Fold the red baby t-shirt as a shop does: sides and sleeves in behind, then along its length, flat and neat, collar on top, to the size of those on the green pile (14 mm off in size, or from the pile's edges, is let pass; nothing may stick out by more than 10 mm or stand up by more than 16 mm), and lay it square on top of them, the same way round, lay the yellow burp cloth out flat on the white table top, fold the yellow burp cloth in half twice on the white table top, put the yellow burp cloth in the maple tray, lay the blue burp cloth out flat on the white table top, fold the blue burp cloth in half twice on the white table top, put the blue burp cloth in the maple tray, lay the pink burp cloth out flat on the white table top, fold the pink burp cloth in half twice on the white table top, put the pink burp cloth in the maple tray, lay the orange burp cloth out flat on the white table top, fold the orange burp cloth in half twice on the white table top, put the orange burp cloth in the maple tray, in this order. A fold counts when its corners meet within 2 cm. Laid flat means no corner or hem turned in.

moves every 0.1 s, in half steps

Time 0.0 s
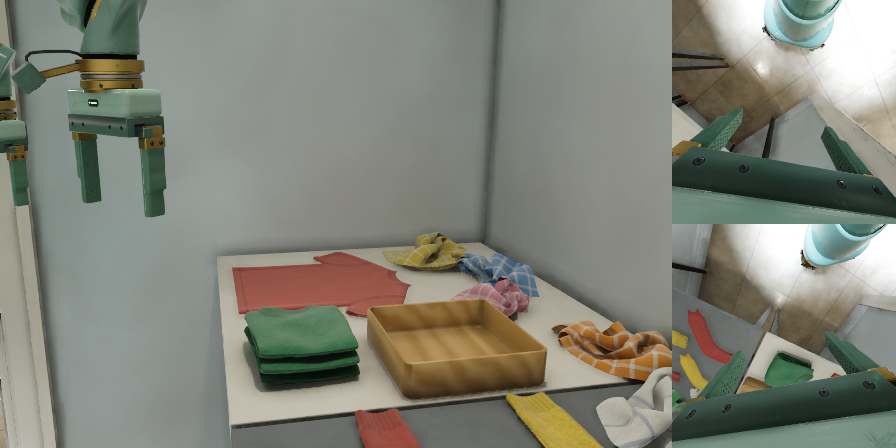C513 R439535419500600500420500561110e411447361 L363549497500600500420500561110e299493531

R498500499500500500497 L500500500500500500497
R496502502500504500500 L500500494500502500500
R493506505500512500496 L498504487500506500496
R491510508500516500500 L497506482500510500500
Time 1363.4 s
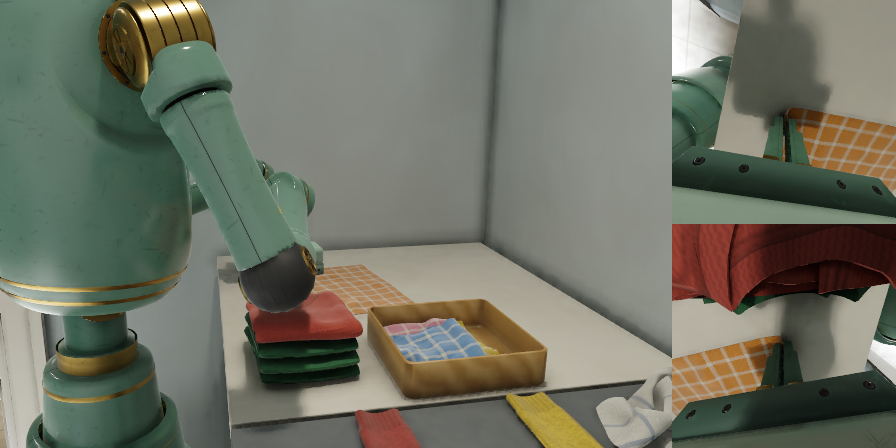C513 R481602502501600505406503465003e483557428 L460602556505600504594494535003e388566545

R510462503503500497500 L509466505511498491500
R513458503504500495500 L513460506512498489500
R519458506502500494500 L518456507512500486500
R523458509502500494500 L522458508512500486506
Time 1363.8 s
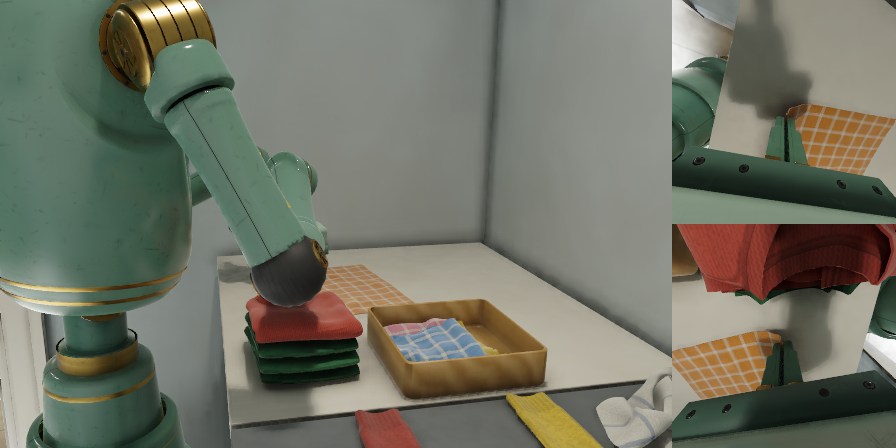C513 R483594503504600507407506465003e486555429 L462594557512599511593485535002e388566545

R527460512502500494500 L527462512512498486500
R532464511502500494500 L532462514510498488500
R540466515502500494500 L540462518508500488500
R546468520502500491500e522490521 L547466522505500488500
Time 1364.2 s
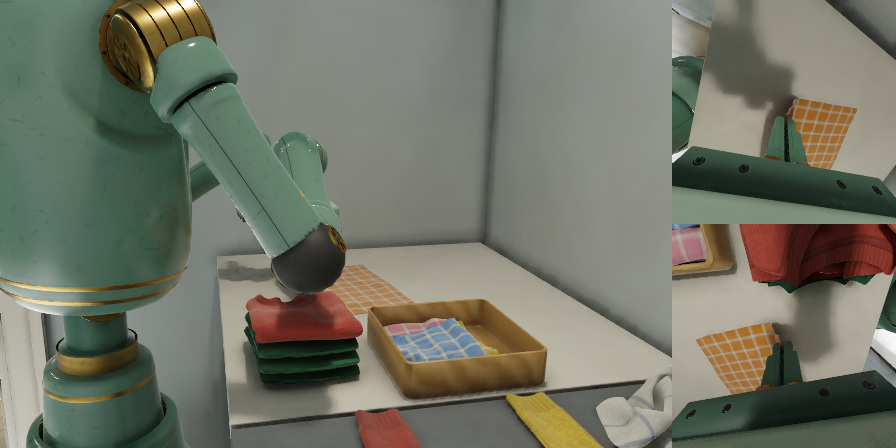C513 R491585506509599510407512465003e492552432 L470585560523596519590472534002e393565547

R553472524502500491500e519490524 L553470524502500488500
R558476528504500493500e519490524 L557474525502502488500
R558482528504500493500e513492522 L557482525502502488500
R555490525502500491500 L555492525501500490500
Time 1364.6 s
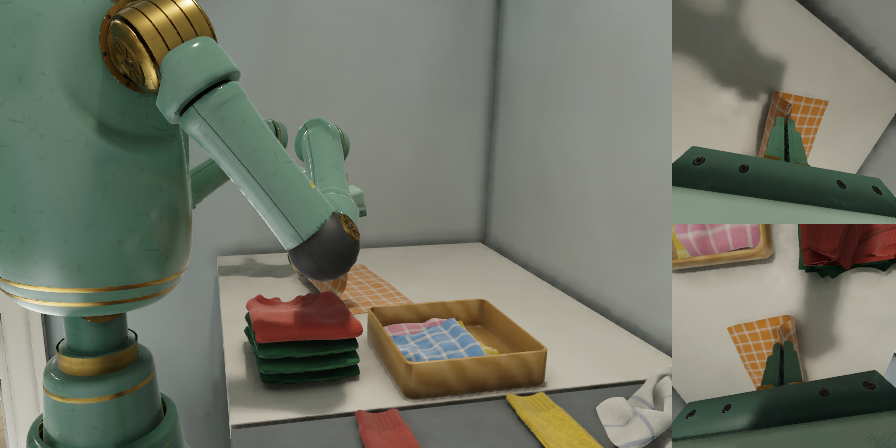C513 R503580512515598511408518465003e496550438 L483580566530593520588465533002e402562553

R552500523502500491500 L552502523499500492500
R546508520504500493500 L547510522499502492500
R544514519504500493500 L546516520499502492500
R543518518504500493500 L544520516500502494500
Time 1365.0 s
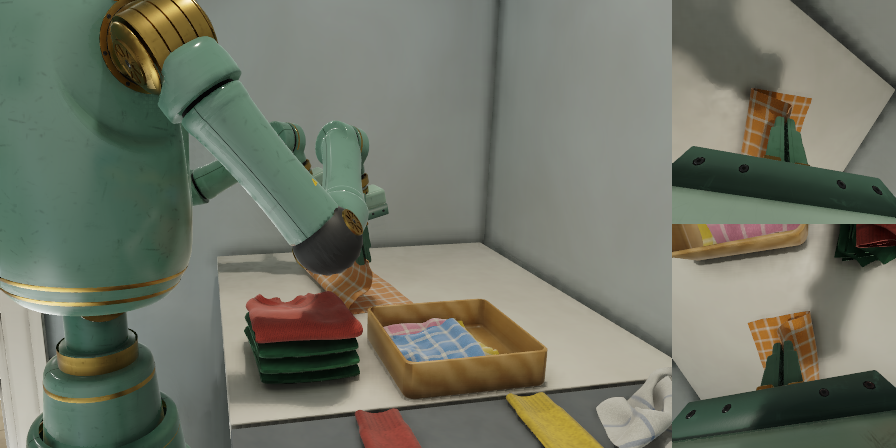C513 R514581517520597513409523466003e497549441 L494581571535592519586460532002e407558560

R538524517504500493500 L540524515500502494500
R534526516504500493500 L534526513498502493500
R528526516502500494500 L529526512
R524524512502500494500 L525524511498502496500
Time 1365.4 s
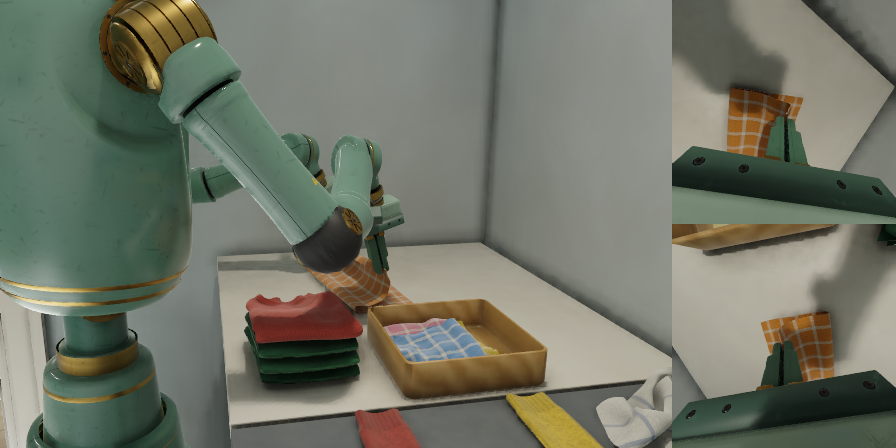C513 R522587520524596514410527466003e497549443 L502587574538590518585457532002e411555564

R513514506 L515516504
L502504501501500498500
R498500499
L498500499
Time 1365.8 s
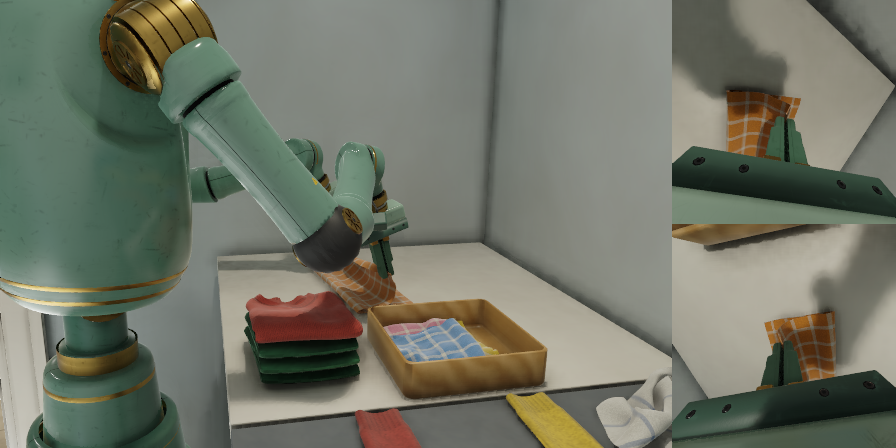C513 R524588521526596515410529466003e497549443 L504589575540590518584456531002e411554565

hold
hold
hold
hold
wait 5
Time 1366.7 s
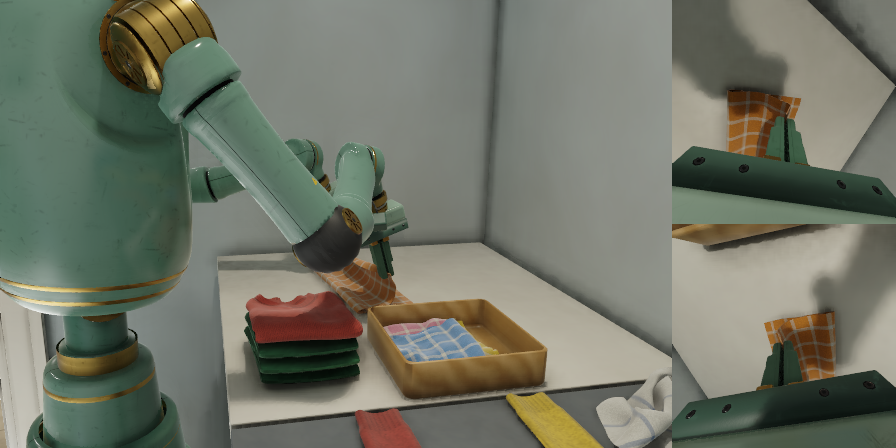C513 R524589521526596515410529466003e497550443 L504589574540590518584456531002e411554565

R493488496500500503500 L494490498
R486478491499500504500 L487480494502500501500
R482472490496500507500 L482474493500498503500
R479468490497500510500 L478472492500498503500
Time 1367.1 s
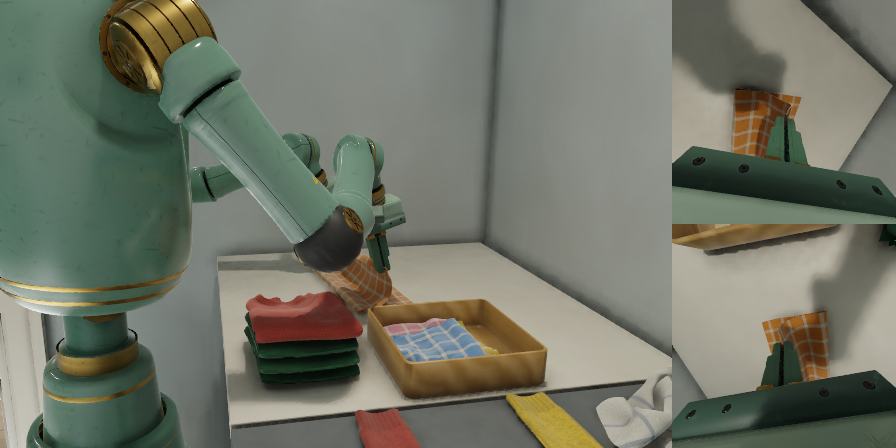C513 R522585520522596514409526466003e498549443 L501585573539590519584457532002e410555564

R477468491497500510500 L474472491502500504500
R471468488497500510500e503496503 L469472490502498504500
R465466486497500510500 L466472487500498506500
R460468485495500512500 L463474487502500507500
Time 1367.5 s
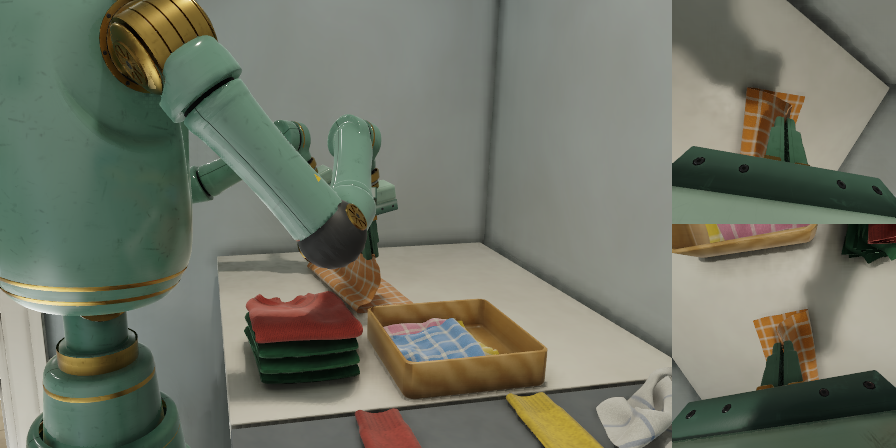C513 R515577517515598512408518466003e499548443 L495579571536591519585459532002e408557561

R459474484495500512500 L462478486502500507500
R459482484494500513500 L460484485500498506500
R462494486495500512500e526474491 L463494485499498507500
R465508486495500512500 L466506487499498507500
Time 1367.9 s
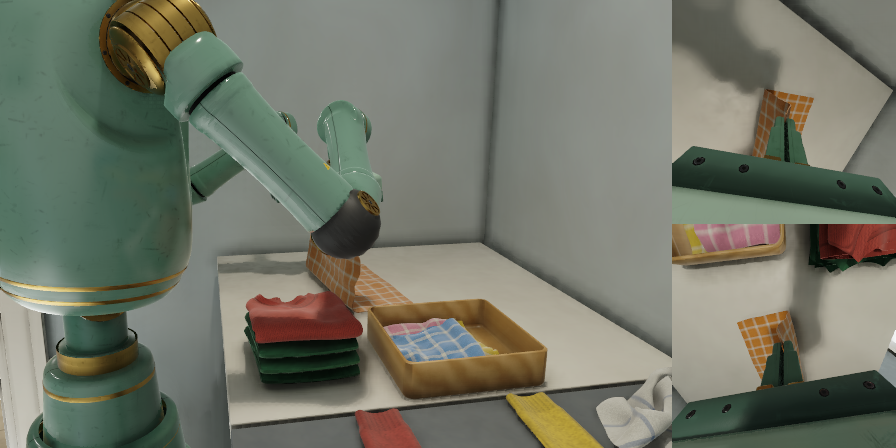C513 R508574514508599509407510465003e504543441 L488575569533592520587462532002e406559555

R468520486495500512500 L471516488499500507500
R471528488495500509500 L475522489499500507500
R475532492496500507500 L477526491
R481528494498500506500 L481524492499500504500
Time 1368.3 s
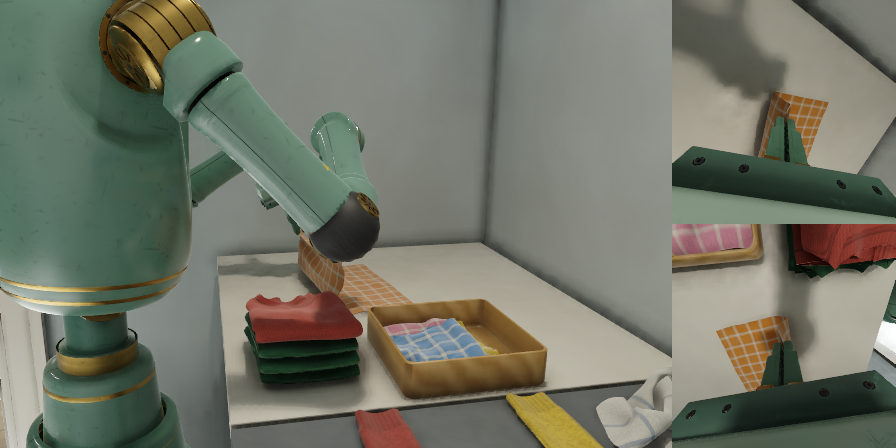C513 R501579512500600506406502465003e502545439 L481579566528594520588467533002e401562553

R487516497 L490512497
hold
R498500499 L500500500
hold
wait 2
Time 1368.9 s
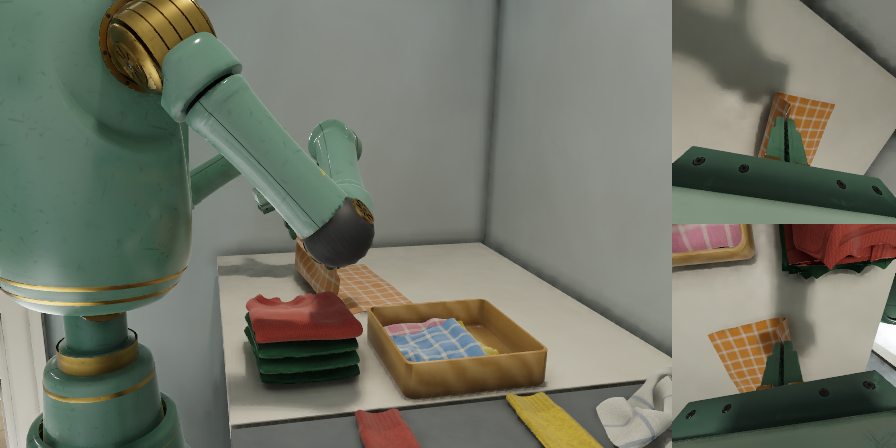C513 R499582511499600505406500465003e501546439 L480582565527594519589468533002e400562553

R502500501 L500500500
R510500503503500497500 L510500503500500497500
R520500507504500493500 L523500509501500496500
R528502510503500487500e489510507 L532502514501500493500
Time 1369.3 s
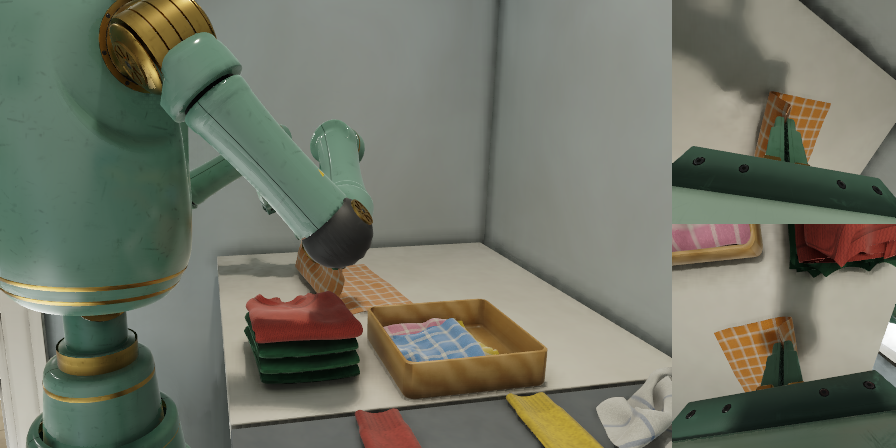C513 R502582512502600507406505465003e500546439 L483582567529594519588466533002e401561554

R534504513506500484500 L537506515502500491500
R537508515506500484500 L537508515502500491500
R538512517506500484500 L538510514501502490500
R540514518506500487500 L541512514499502492500
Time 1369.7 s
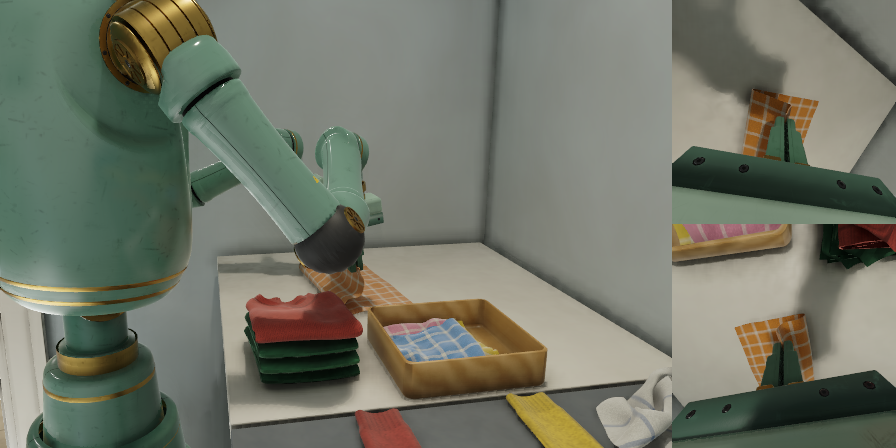C513 R510584516514599510408516466003e498549440 L492585570534592520586461532002e404559560

R541516516505500488500 L540516515498502493500
R540520515505500488500 L537520513498502493500
R535522514505500488500 L532520511
R528520510503500490500 L528518510500502494500
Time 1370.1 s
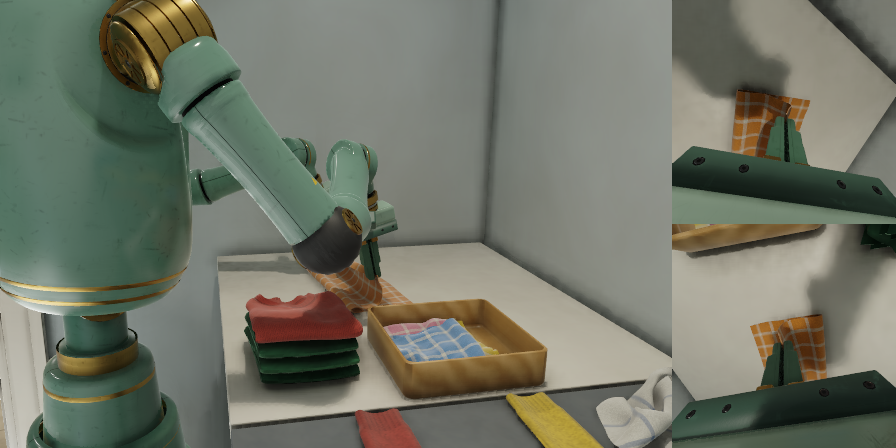C513 R519589519521597513409524466003e497549441 L500589573537591519585458532002e408556564

R522516508504498493500 L522516508
R512508505 L512510505500500497500
R504502501501500498500 L503502500500500497500
hold
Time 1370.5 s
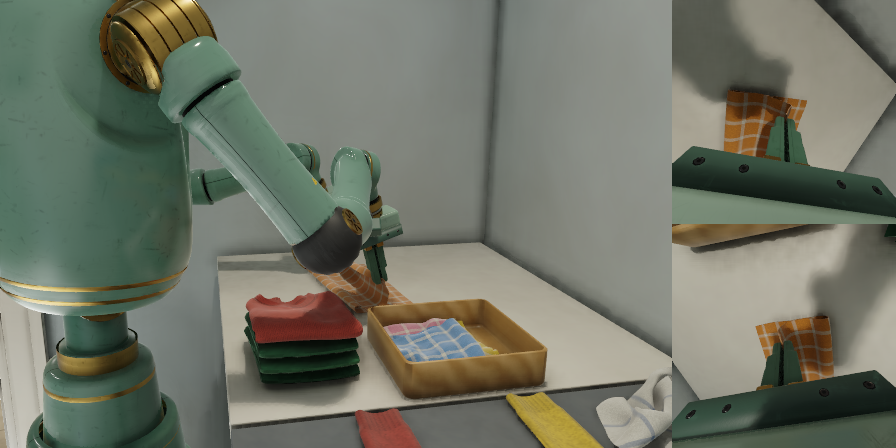C513 R521591520523596514410527466003e497549441 L502591574539590518584457532002e409555565

hold
hold
R506502500 L505504504
R513506503499500502500 L512508508499500502500
